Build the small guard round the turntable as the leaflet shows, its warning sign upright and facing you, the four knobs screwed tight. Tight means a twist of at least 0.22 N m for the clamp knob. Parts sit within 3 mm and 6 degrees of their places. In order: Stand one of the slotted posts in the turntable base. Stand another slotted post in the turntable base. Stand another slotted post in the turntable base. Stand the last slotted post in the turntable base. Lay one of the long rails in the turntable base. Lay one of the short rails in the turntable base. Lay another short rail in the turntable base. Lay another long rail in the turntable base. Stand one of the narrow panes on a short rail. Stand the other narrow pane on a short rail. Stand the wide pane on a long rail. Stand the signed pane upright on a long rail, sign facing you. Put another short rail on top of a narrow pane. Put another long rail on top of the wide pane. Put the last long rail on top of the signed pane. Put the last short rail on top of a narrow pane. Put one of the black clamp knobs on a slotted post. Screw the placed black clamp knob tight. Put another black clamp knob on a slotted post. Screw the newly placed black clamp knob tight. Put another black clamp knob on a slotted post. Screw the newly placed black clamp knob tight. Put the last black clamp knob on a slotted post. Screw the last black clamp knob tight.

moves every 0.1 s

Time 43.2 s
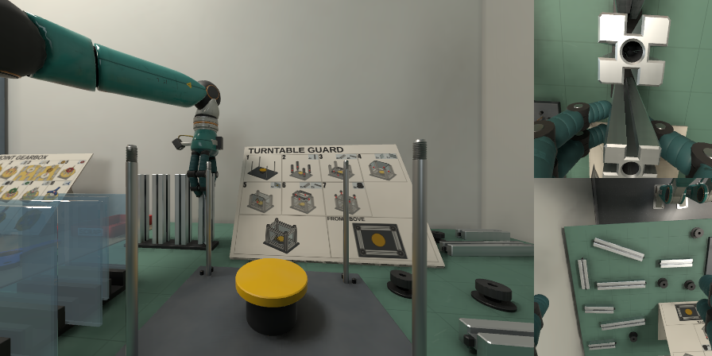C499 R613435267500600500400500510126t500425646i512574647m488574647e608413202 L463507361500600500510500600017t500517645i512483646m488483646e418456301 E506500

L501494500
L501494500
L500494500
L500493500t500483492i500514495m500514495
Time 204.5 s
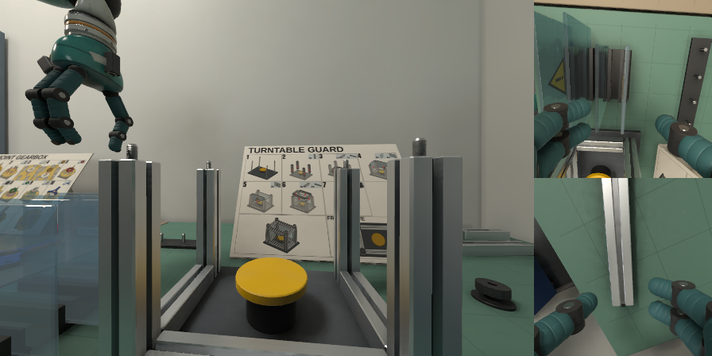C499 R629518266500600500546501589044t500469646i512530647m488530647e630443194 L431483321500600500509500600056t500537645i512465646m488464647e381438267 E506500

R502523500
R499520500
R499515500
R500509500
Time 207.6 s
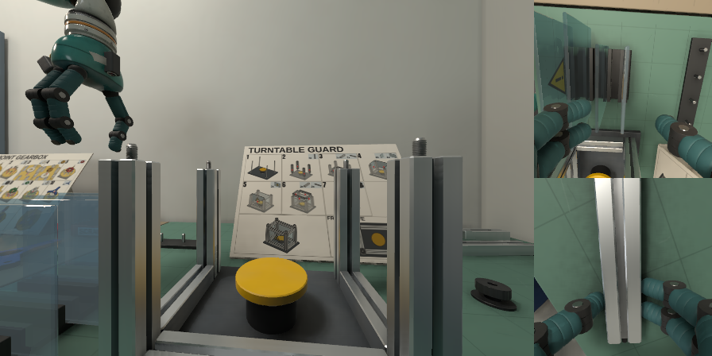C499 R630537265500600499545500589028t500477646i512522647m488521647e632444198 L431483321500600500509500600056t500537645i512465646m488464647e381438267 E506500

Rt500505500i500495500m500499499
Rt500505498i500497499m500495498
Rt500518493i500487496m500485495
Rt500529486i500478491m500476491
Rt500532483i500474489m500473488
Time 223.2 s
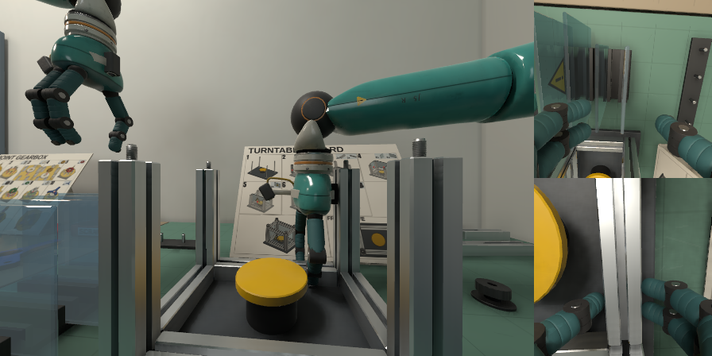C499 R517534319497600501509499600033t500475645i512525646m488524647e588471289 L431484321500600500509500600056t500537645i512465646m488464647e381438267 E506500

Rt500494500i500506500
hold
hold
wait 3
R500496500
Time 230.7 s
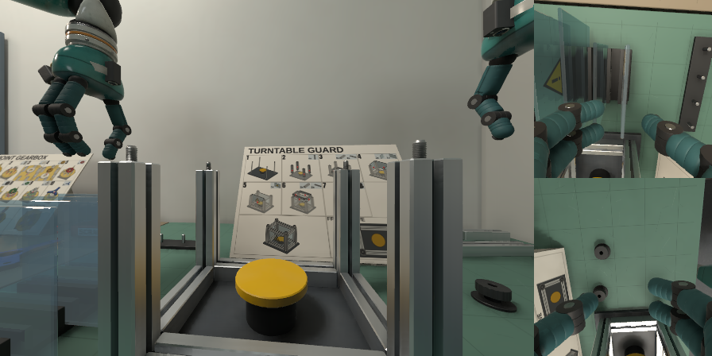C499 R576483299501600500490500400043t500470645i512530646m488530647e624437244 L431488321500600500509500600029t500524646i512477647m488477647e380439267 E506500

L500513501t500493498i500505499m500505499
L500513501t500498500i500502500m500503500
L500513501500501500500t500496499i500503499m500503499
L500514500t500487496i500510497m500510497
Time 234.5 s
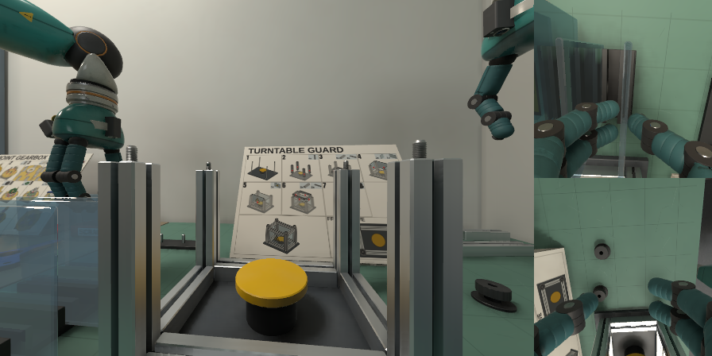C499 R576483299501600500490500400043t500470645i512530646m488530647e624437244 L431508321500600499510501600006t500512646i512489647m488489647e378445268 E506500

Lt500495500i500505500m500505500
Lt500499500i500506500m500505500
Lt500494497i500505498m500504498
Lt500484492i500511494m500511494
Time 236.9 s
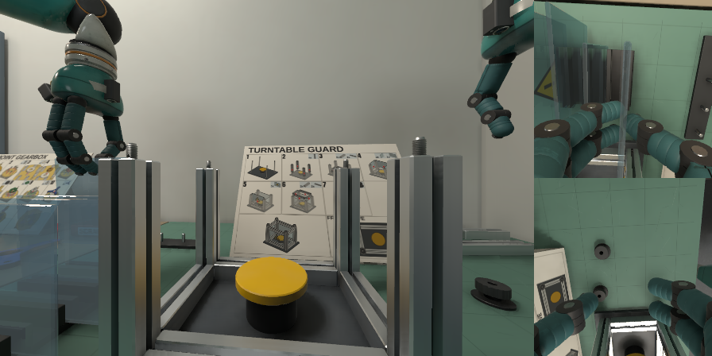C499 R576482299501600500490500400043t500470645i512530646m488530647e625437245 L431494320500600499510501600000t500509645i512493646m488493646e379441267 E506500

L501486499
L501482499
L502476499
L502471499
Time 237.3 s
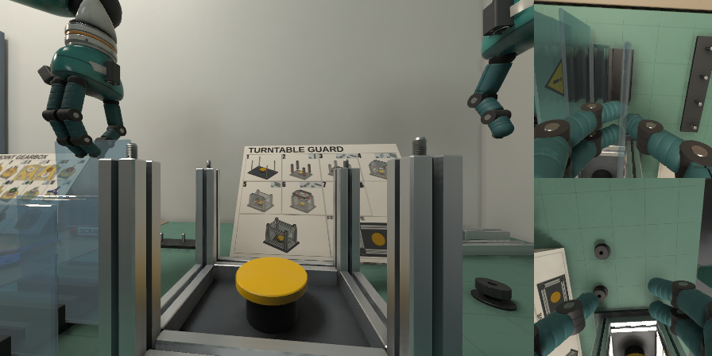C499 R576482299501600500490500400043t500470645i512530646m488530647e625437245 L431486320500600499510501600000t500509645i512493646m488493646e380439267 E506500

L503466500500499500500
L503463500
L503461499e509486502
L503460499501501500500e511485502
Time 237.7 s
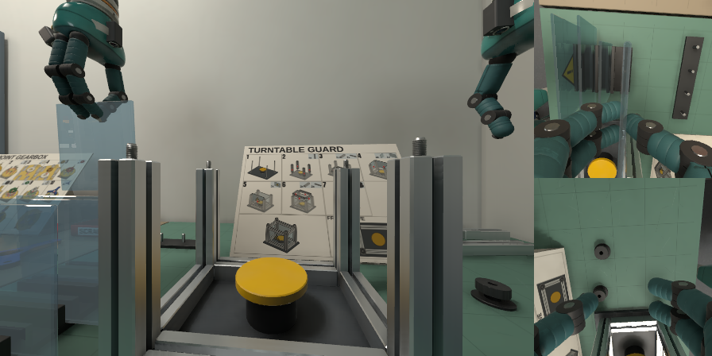C499 R576482299501600500490500400043t500470645i512530646m488530647e624437244 L432470320500600499509501600000t500509645i512493646m488493646e384434268 E506500

L507465499501502500500e512486503
L511472498500504501500
L517478496500508500500
L523487494500511500500
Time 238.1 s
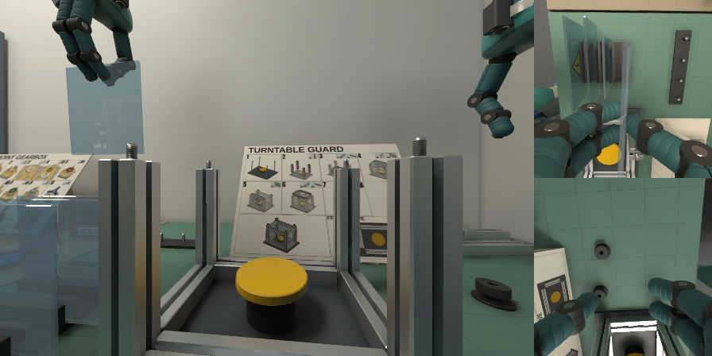C499 R576482299501600500490500400043t500470645i512530646m488530647e624437244 L437457319500600500516500599000t500509645i512493646m488493646e389429270 E506500

L529493494500513500500
L533497493500515500500
L534499493500516500500
L534499494500516500500
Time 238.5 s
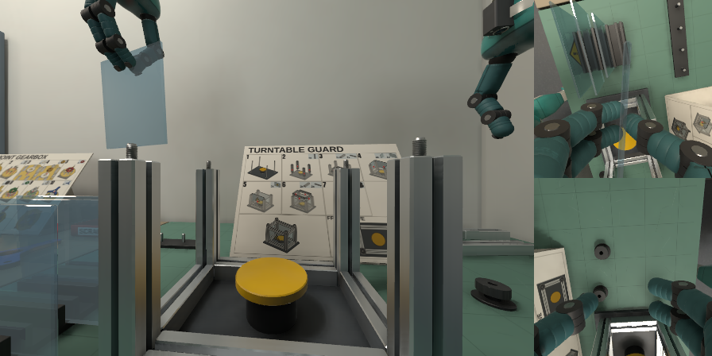C499 R576482299501600500490500400043t500470645i512530646m488530647e624437245 L449455316500600500534500594000t500509645i512493646m488493646e396426274 E506500

L534499494500516500500e519491509
L534500493500516500500
L534500492500516499500
L534500493500516500500
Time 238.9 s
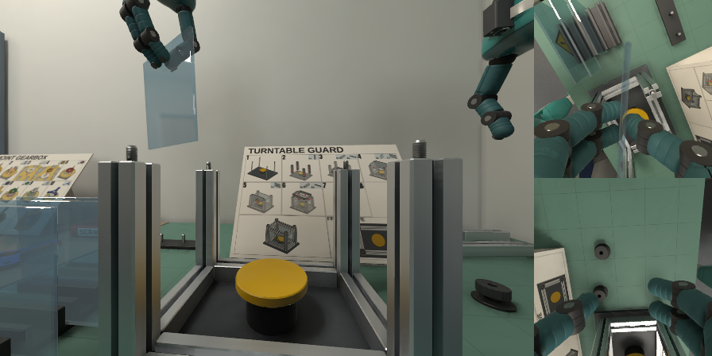C499 R576483299501600500490500400043t500470645i512530646m488530647e624437244 L466456313500600500559500581000t500509645i512493646m488493646e405423279 E506500

L533499493500516500500
L533500493500516499500
L533500493500516499500
L533500493500516500500e526494507
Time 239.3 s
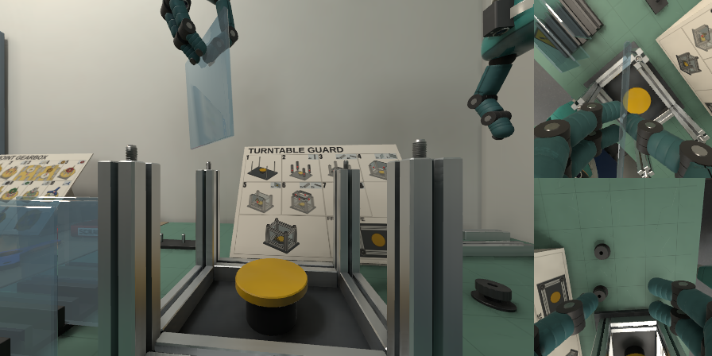C499 R576482299501600500490500400043t500470645i512530646m488530647e624437244 L480455310500600500577500564000t500509645i512493646m488493646e415422283 E506500

L534500493500515500500
L535499493500515500500
L534500493500516500500
L534501492500516500500
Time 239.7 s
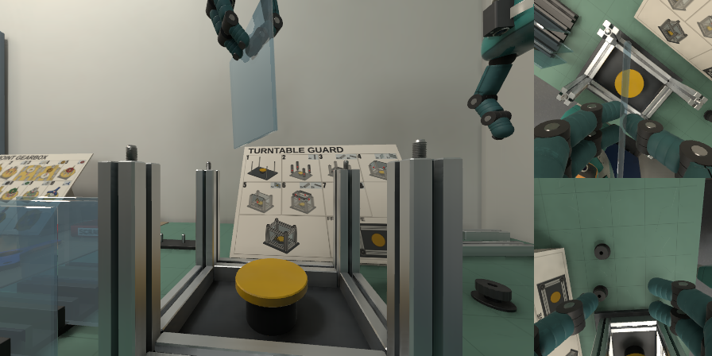C499 R576482299501600500490500400043t500470645i512530646m488530647e624437244 L495455307499600500590500544000t500509645i512493646m488493646e428420286 E506500

L534500493500516499500
L534500493500516499500
L534500493500516500500
L534499493500516500500
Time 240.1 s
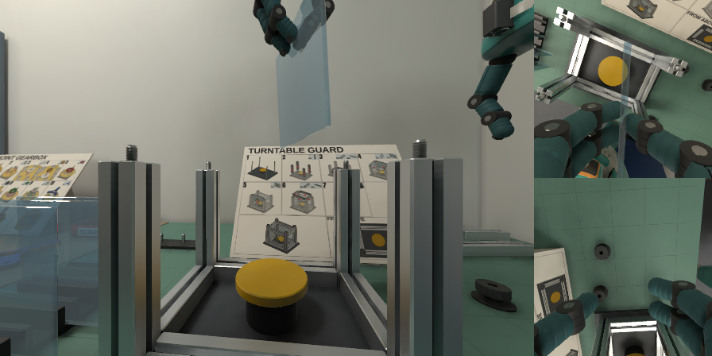C499 R576482299501600500490500400043t500470645i512530646m488530647e624437244 L510456303500600500598500521000t500509645i512493646m488493646e441421288 E506500

L534499493500516499500e531499497
L532500493501515500500
L528501494501513500500
L524501495500511499500
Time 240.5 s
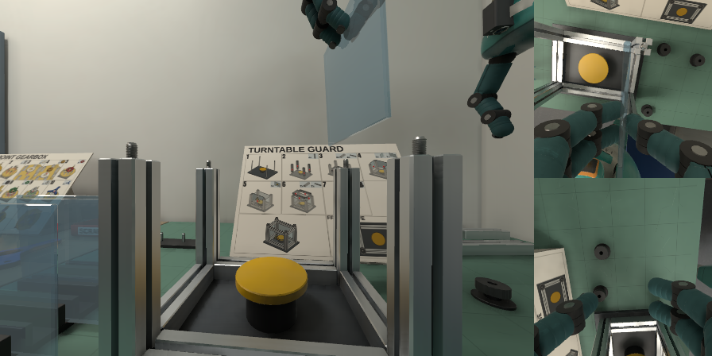C499 R576482299501600500490500400043t500470645i512530646m488530647e624437245 L524455301500600501600500498000t500509645i512493646m488493646e455420287 E506500

L516506498500508499500
L509511499500504500500
L503511499
L500509500
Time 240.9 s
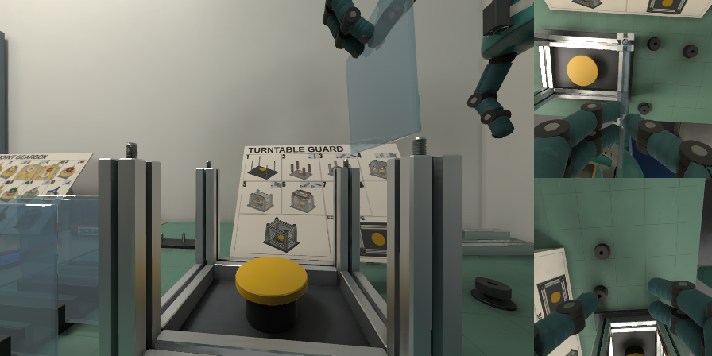C499 R576482299501600500490500400043t500470645i512530646m488530647e624437245 L529459300500600500600500491000t500509645i512493646m488493646e459422288 E506500

L499505500
hold
hold
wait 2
L500500500500500501500
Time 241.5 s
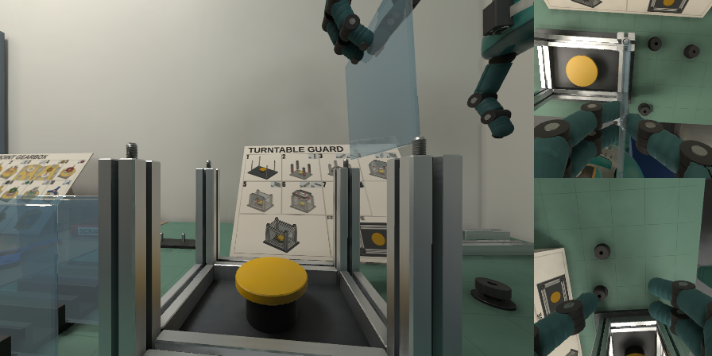C499 R576482299501600500490500400043t500470645i512530646m488530647e624437245 L529460300500600500600500491000t500509645i512493646m488493646e458423288 E506500

L501501499500501503500t500476486i500521489
L501501499501501504500
L501502499501500504500
L500503499
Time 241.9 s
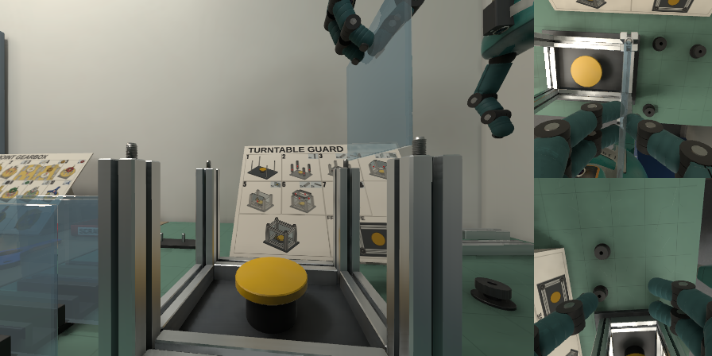C499 R576482299501600500490500400043t500470645i512530646m488530647e624437245 L529461299495600501599505490000t500509645i512493646m488493646e461423287 E506500

L500503500
L499502500
L500502500
hold
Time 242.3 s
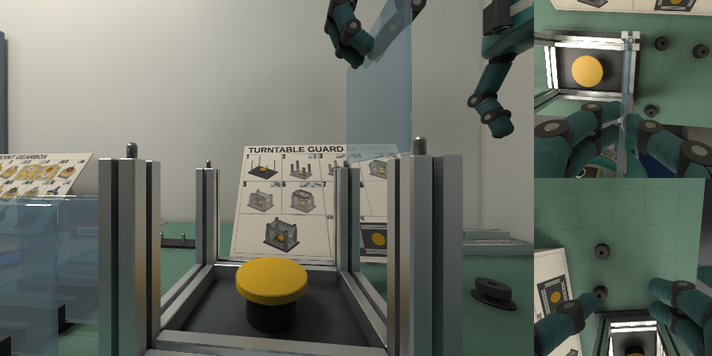C500 R575486299501600500490500400043t500470645i512530646m488530647e623441245 L527466299494600501599506490000t500509645i512493646m488493646e459427288 E506500

L500500500
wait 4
L500500499
L500501499
L500502499
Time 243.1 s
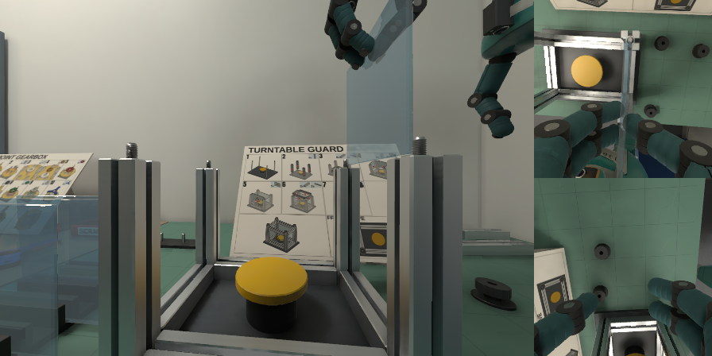C499 R576482299501600500490500400043t500470645i512530646m488530647e624437245 L529463299494600501599506490000t500509645i512493646m488493646e461423288 E506500

L500503500
L500504500
L500505500
L500506500
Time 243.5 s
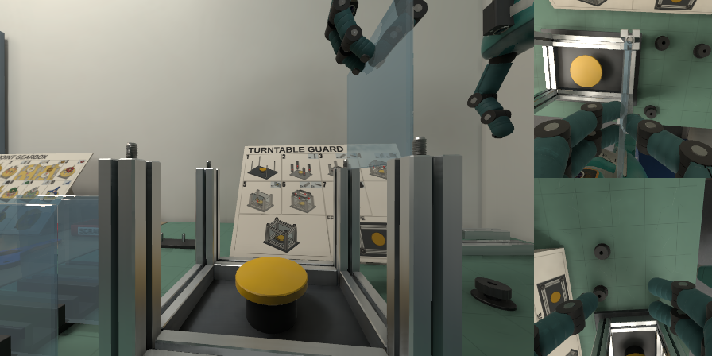C499 R576482299501600500490500400043t500470645i512530646m488530647e624437245 L529464299494600501599506490000t500509645i512493646m488493646e461424288 E506500

L500506500
L500505500
L500505501
L500505500
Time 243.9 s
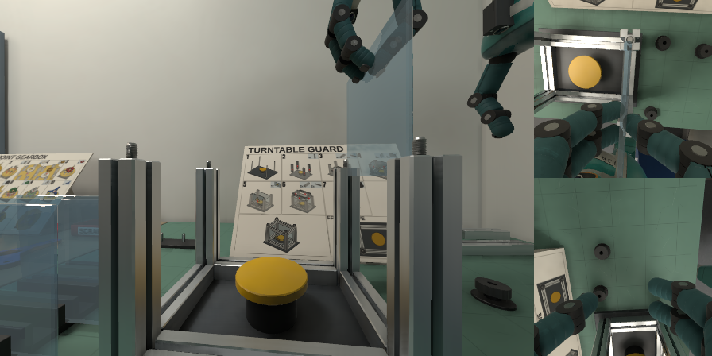C499 R576482299501600500490500400043t500470645i512530646m488530647e624437245 L529467299494600501599506490000t500509645i512493646m488493646e460425289 E506500

L500505500
L500505500
L500506499
L500506499
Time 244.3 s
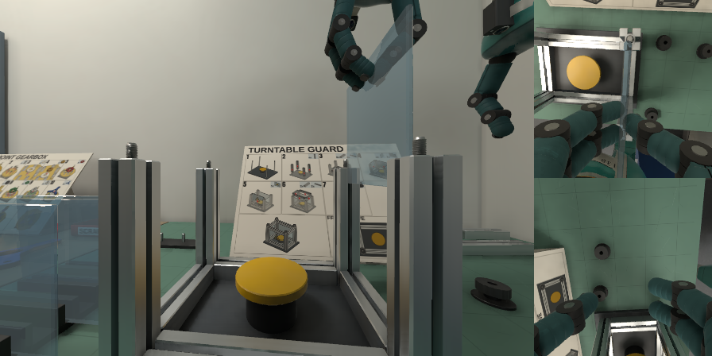C499 R576482299501600500490500400043t500470645i512530646m488530647e624437245 L529469299494600501599506490000t500509645i512493646m488493646e460426290 E506500

L500505500
L500505500
L500505500
L499505500
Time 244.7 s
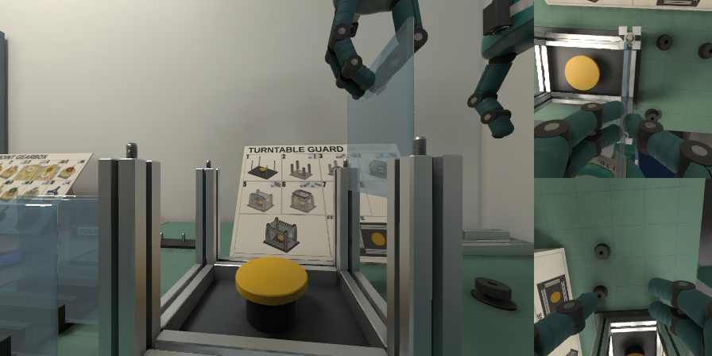C499 R576482299501600500490500400043t500470645i512530646m488530647e624437245 L529472299494600501599506491000t500509645i512493646m488493646e459427291 E506500

L499505500
L500505501
L501505501
L501506500
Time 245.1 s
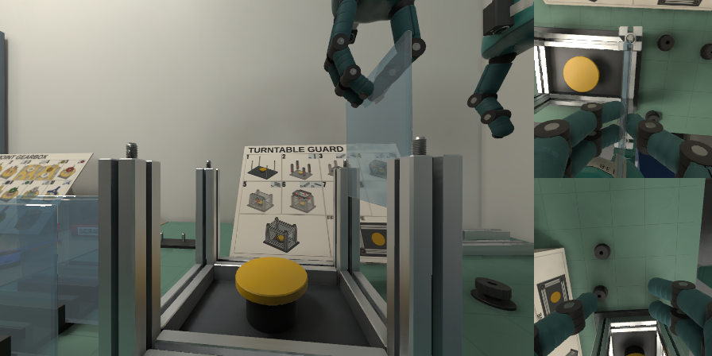C499 R576482299501600500490500400043t500470645i512530646m488530647e625437245 L529474299494600501599506491000t500509645i512493646m488493646e459428292 E506500

L500506500
L500506500
L500506500
L500505499
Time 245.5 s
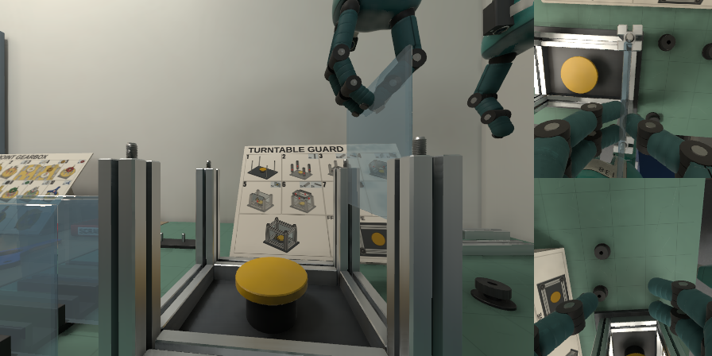C499 R576482299501600500490500400043t500470645i512530646m488530647e625437245 L529477299494600501599506490000t500509645i512493646m488493646e459429292 E506500

L500505499
L500505500
L500505500
L499505500
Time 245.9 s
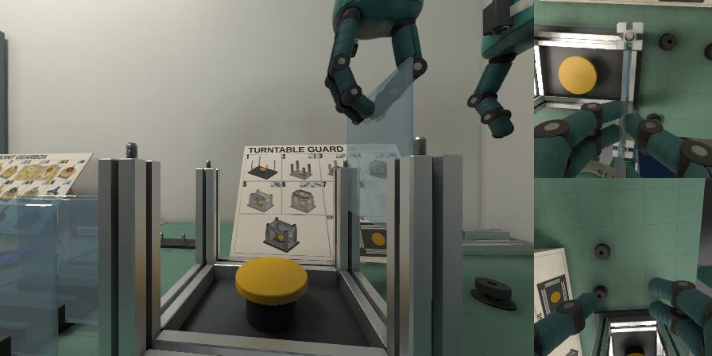C499 R576482299501600500490500400043t500470645i512530646m488530647e625437245 L529479299494600501599506490000t500509645i512493646m488493646e458430293 E506500

L499505500
L499505500
L500505500
L500505499e501499500
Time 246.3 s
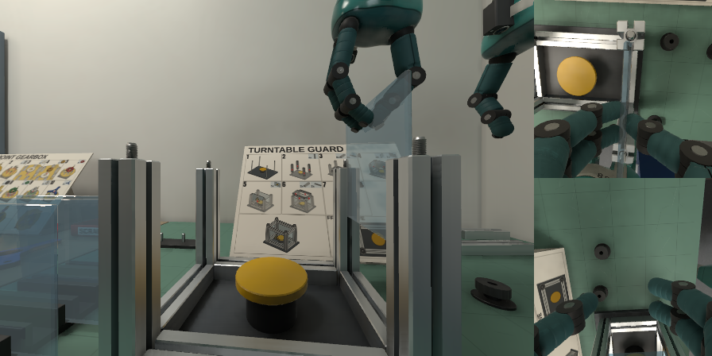C499 R576482299501600500490500400043t500470645i512530646m488530647e624437245 L529482299494600501599506491000t500509645i512493646m488493646e458431294 E506500

L501505499e501499499
L501505500e501501500
L500506501e500503502
L500504500500501500500
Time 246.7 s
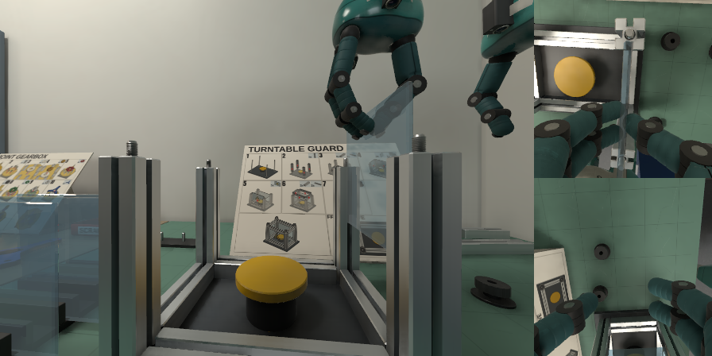C499 R576481299501600500490500400043t500470645i512530646m488530647e624437245 L529484299494600501599506490000t500509645i512493646m488493646e458431294 E506500

L500506499
L500506500
L500504500
L500505500
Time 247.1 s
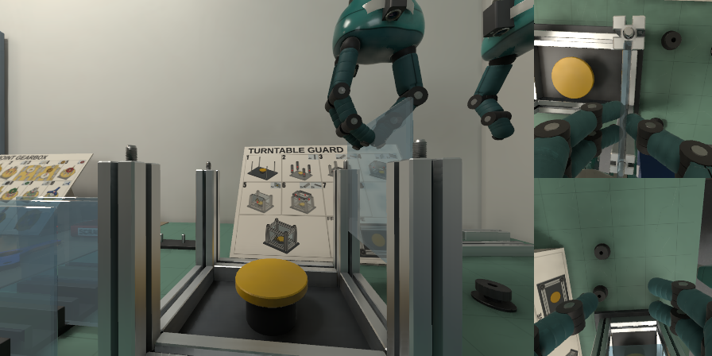C499 R576483299501600500490500400043t500470645i512530646m488530647e624437244 L529487299494600501599506490000t500509645i512493646m488493646e458433295 E506500

L500505501
L500505501
L500506500
L500506500
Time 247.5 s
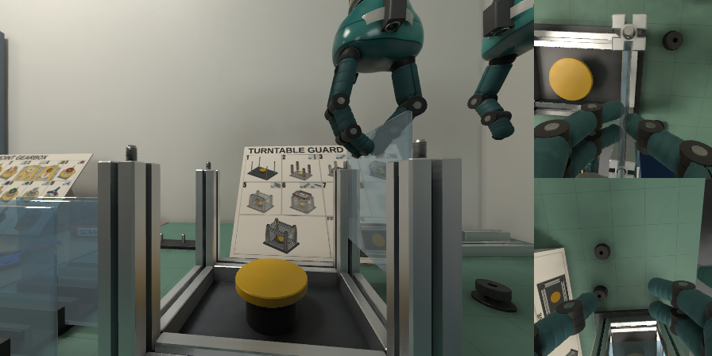C499 R576482299501600500490500400043t500470645i512530646m488530647e624437244 L529490299494600501599506490000t500509645i512493646m488493646e458434295 E506500

L500505500
L500505500
L500505500
L500505500
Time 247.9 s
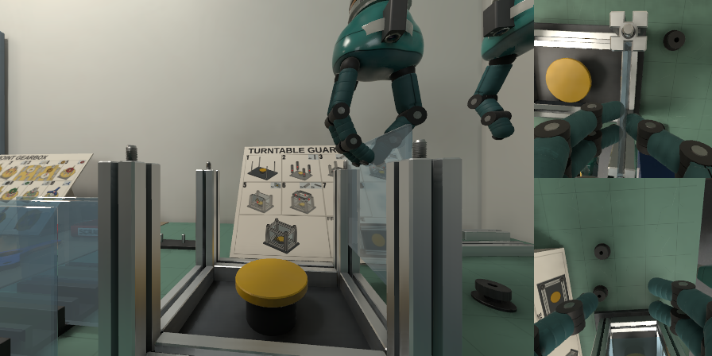C499 R576482299501600500490500400043t500470645i512530646m488530647e624437244 L529492299494600501599506490000t500509645i512493646m488493646e458435296 E506500

L499505500
L499506500
L500505500
L500505500
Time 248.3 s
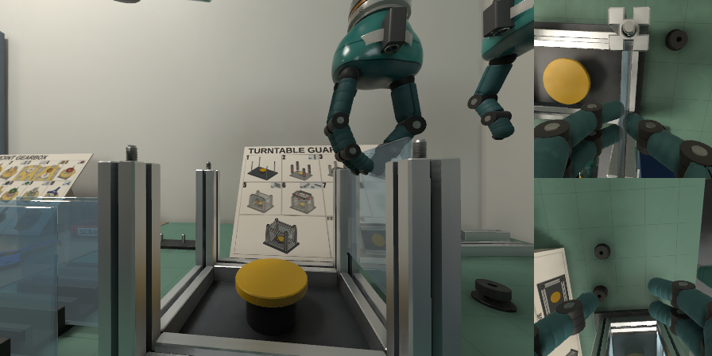C499 R576482299501600500490500400043t500470645i512530646m488530647e624437244 L529495299494600501599506490000t500509645i512493646m488493646e458436296 E506500

L500505499
L500506499
L500506500
L500505500
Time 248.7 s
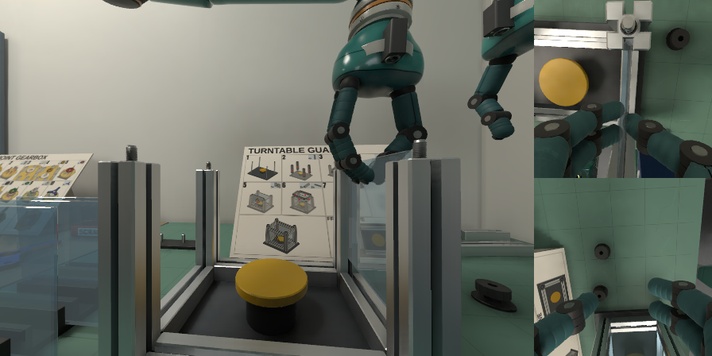C499 R576482299501600500490500400043t500470645i512530646m488530647e624437244 L529497299494600501599506490000t500509645i512493646m488493646e458437297 E506500

L500505500
L500505500
L501505500
L501505500
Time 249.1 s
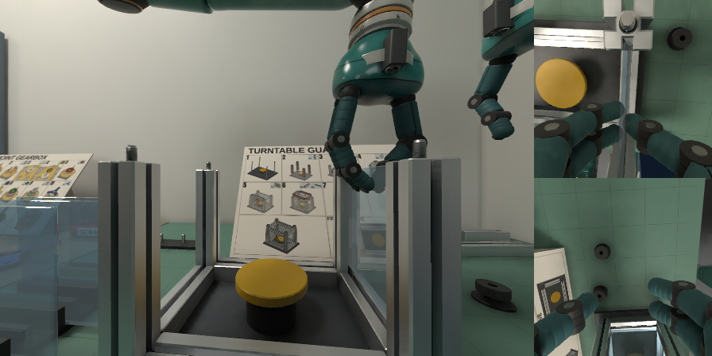C499 R576482299501600500490500400043t500470645i512530646m488530647e624437244 L529500299494600501599506490000t500509645i512493646m488493646e458438297 E506500

L500506500
L499505500
L499505501
L500505501
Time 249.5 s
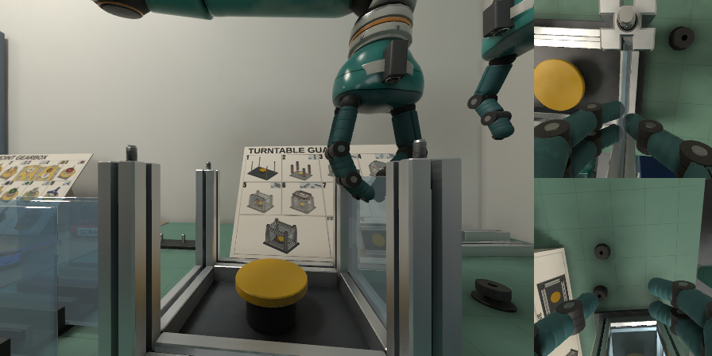C499 R576482299501600500490500400043t500470645i512530646m488530647e624437244 L529502299494600501599506490000t500509645i512493646m488493646e458440298 E506500

L500504500
L499504499i500521488m500518491
L499503500
L500500500
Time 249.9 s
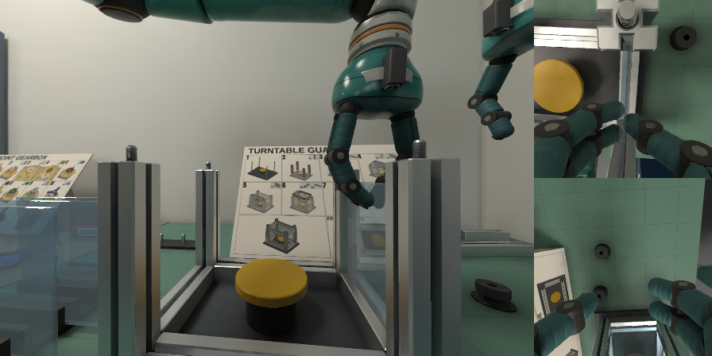C499 R576482299501600500490500400043t500470645i512530646m488530647e624437244 L529503299494600501599506490000t500509645i512493646m488493646e458440298 E506500

hold
L500500500
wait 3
Lt500478488m500517492
Lt500489495i500510495m500509496
Lt500501500i500500501m500500501
Lt500502500i500498500m500498500
Lt500502500i500497500m500497500
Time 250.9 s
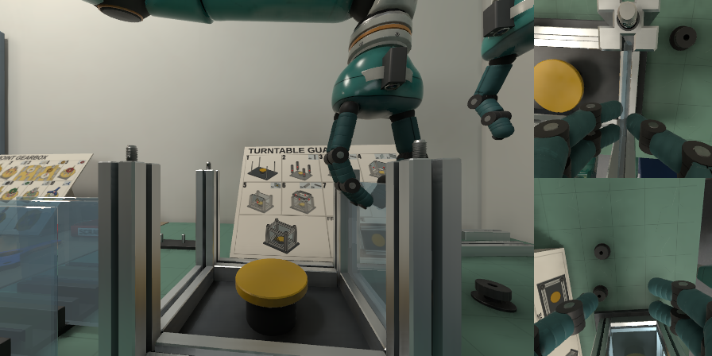C499 R576482299501600500490500400043t500470645i512530646m488530647e624437244 L529503299494600501599506490003t500511645i512491647m488491647e458440298 E506500

Lt500503499i500496499m500496499
Lt500503500m500496500
Lt500503500m500497500
Lt500501500i500497500m500498500
Lt500501500m500498500
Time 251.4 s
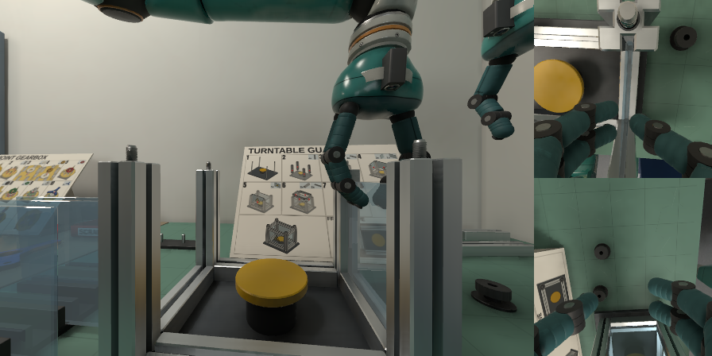C499 R576482299501600500490500400043t500470645i512530646m488530647e624437244 L529503299494600501599506490010t500515645i512488646m488487646e458440298 E506500

hold
L500497500
L500493500
L500487500
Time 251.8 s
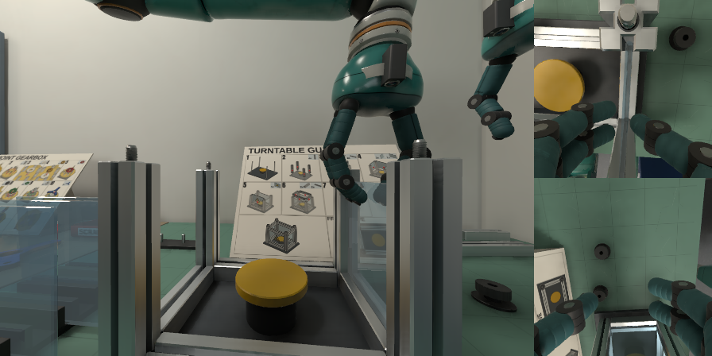C499 R576482299501600500490500400043t500470645i512530646m488530647e624437244 L529502299494600501599506490012t500515645i512486646m488486646e458440298 E506500

L500483500
L500477500
L500473500
L496473500500498500500
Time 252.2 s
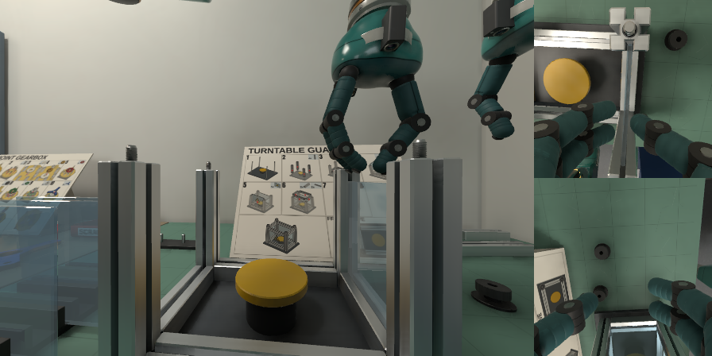C499 R576482299501600500490500400043t500470645i512530646m488530647e624437244 L529492299494600501599506490012t500515645i512486646m488486646e458436296 E506500

L490476501500495500500
L482483502500490500500
L473493503500486500500
L468499504500484499500
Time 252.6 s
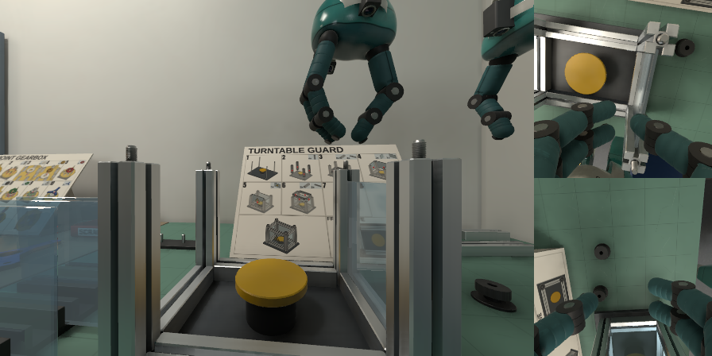C499 R576483299501600500490500400043t500470645i512530646m488530647e624437244 L521485300495600500600505503012t500515645i512486646m488486646e450432295 E506500

L466501504500483499500
L466500504500483500500e466494497
L467500504500484500500
L467499503501484499500
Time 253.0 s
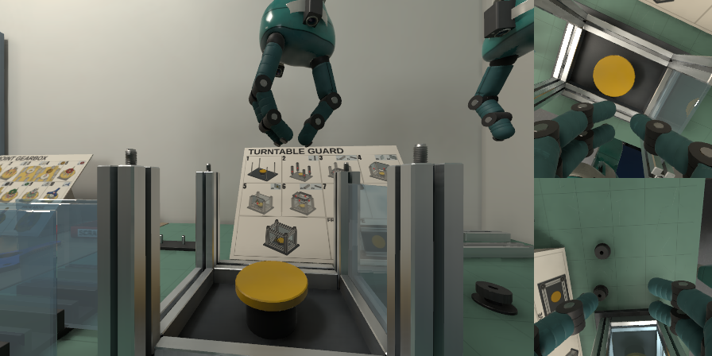C500 R571487301501600500490500401043t500470645i512530646m488530647e619442246 L502490304496600500596504528012t500515645i512486646m488486646e430435297 E506500

L465501503500483499500
L465499504500483499500
L466499503500483500500
L467499503500483500500
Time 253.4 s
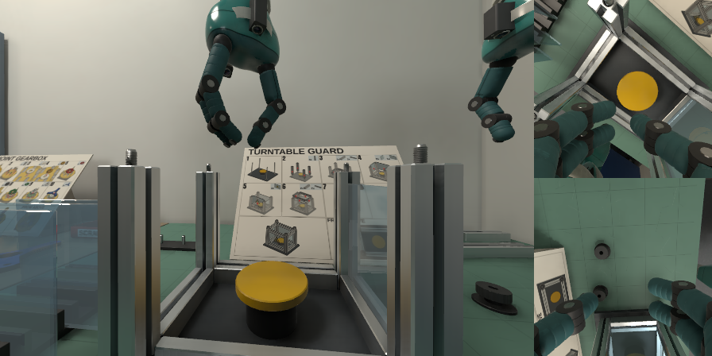C500 R571488301501600500490500401043t500470645i512530646m488530647e619442246 L486490306498600500585502552012t500515645i512486646m488486646e414435294 E506500

L467500504500484500500
L466501505500484500500e469501485
L465500505500483500500e470501483
L465499504500483499500e470504483
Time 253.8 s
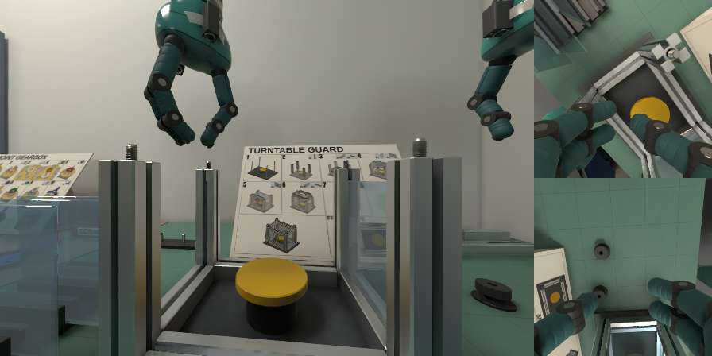C499 R576483299501600499490500400043t500470645i512530646m488530647e625438245 L476485305499600499569502572012t500515645i512486646m488486646e405431285 E506500

L465499503501484499500e470504483
L464501504500484500500e472505482
L463501505500483500500
L461503505500483500500
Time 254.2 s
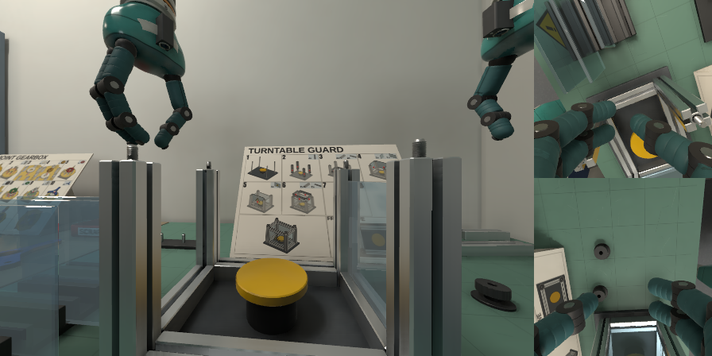C500 R575486299501600499490499400043t500470645i512530646m488530647e623441245 L459489307500600499549501587012t500515645i512486646m488486646e391437277 E506500

L459501505501484500500
L458504505500483501500
L457503506500483501500
L460504506500485500500
